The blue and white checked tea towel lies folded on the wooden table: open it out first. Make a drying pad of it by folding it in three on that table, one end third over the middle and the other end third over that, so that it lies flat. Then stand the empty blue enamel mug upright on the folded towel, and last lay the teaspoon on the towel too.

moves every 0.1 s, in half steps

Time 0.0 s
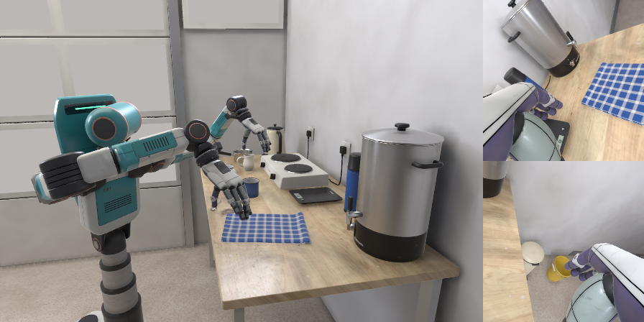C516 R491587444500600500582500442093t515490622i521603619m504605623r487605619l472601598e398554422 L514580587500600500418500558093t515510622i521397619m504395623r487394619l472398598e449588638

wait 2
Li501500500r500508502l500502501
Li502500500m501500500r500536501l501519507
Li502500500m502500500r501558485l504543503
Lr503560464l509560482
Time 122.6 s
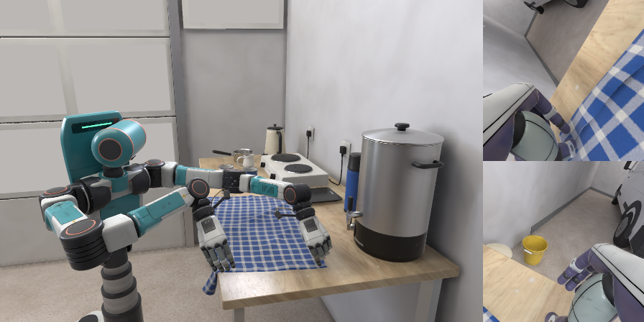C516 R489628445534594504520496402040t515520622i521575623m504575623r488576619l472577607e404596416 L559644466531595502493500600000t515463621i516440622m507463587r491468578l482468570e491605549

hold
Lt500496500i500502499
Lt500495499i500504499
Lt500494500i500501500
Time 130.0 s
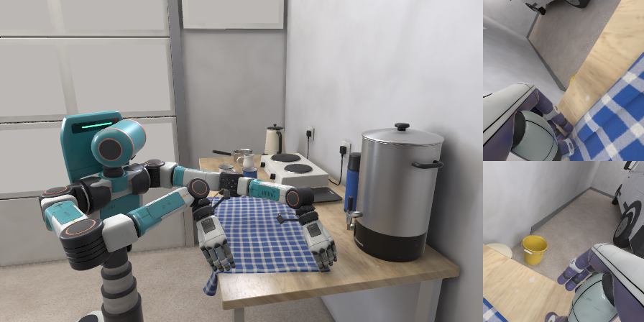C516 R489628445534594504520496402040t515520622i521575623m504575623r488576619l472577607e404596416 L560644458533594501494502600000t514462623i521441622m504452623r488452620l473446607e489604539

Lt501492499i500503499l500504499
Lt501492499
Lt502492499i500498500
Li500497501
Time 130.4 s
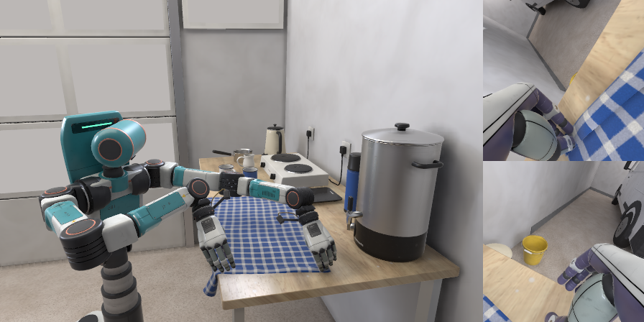C516 R489628445534594504520496402040t515520622i521575623m504575623r488576619l472577607e404596416 L560644458533594500494502600000t513458623i521443621m504450624r488452620l472450606e489604539

R482504499502502495500t500497500i500503500m500503500r500503500l500503499 Li500497501
R449514498506502484500t500495500i500505500m500505500r500505500l500505499
R425522498509502474500e428530450 Li500501500
R420530498510504472500 Li500504499
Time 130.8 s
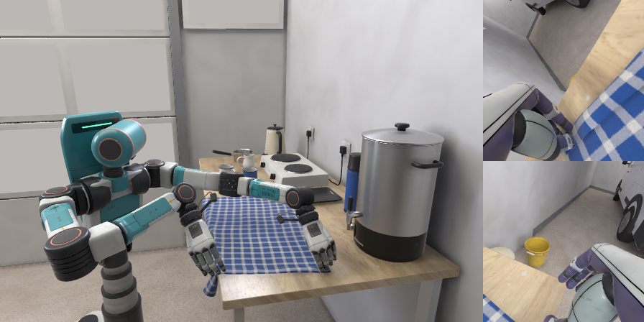C516 R479630445544589506519498402048t515516622i521579623m504579623r488580619l472581606e396600410 L560644458533594501494502600000t514457624i521440622m504450624r488452620l472450606e489604539

R428540501509504474500 Li500505499
R437550506507502475500
R444560507506500473500 Li500503499
R449568509505500472500e437558486 Li500504499
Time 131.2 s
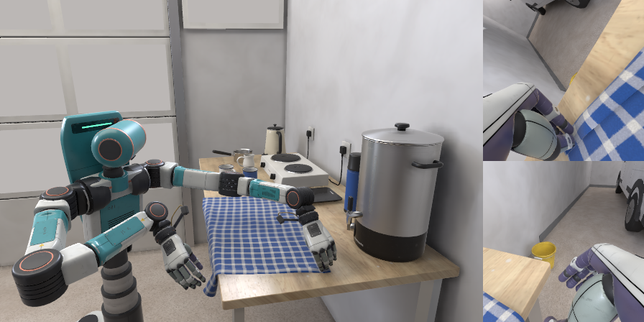C516 R466641446562578511517500401050t515515622i521580623m504580623r488580619l472582606e380611403 L560644458533594500494502600000t514457624i521445621m504450624r488452620l472450606e489604539

R463558510503500477500e453544492
R483528505502500488500 Li500502499
R496506502 Li500504499
hold
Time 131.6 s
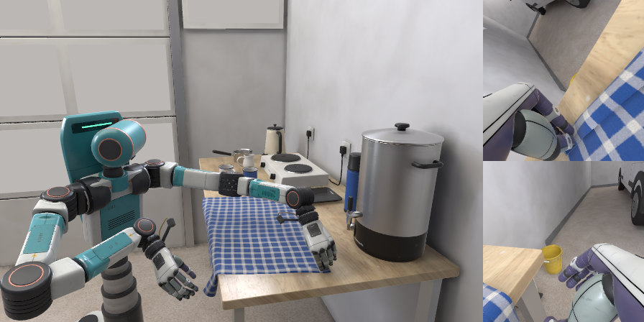C516 R461648447570571512517500401050t515515622i521580623m504580623r488580619l472582606e374617402 L560644458533594500494502600000t514457624i521447620m504450624r488452620l472450606e489604539

Li500504498
Lt503485494i499505498m501506497
Lt505473486i499511495m501510495
R502500499 Lt507463477i498517493m501513493
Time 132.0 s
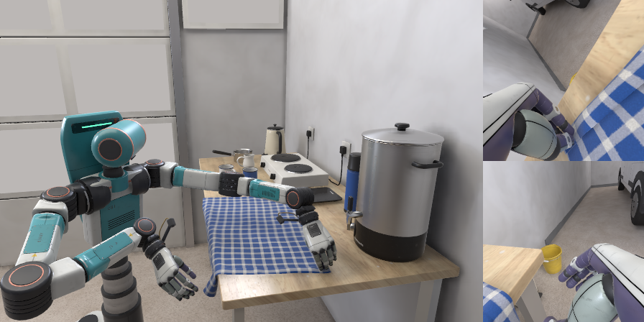C516 R461648447570571512517500401050t515515622i521580623m504580623r488580619l472582606e374617402 L560644458533594500494502600000t514454623i522448620m504450624r488452620l472450606e489604539

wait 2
Li497516492
hold
R499502503
R499516518497500499500
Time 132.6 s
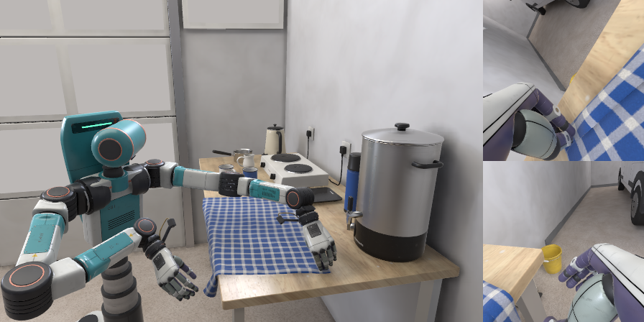C516 R461648447570571511517499401050t515515622i521580623m504580623r488580619l472582606e374617402 L560644458533594500494502600000t514452622i522449620m504450624r488452620l472450606e489604539

R499532533496500500500
R502538539493500499500
R506534534493500499500
R513528525e532518519
